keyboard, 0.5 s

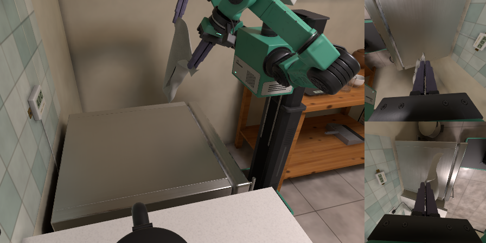R -14 207 954, -29 92 -25, 92 34 19, 2. L 38 278 720, -44 86 25, -88 -36 -32, 2. Camera 598, 1 55 83, 100 -2 0

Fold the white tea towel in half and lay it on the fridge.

R> d2 r15 s4 k1 j2 x2 L> a2 f17 w5 i12 q16 l4 x2
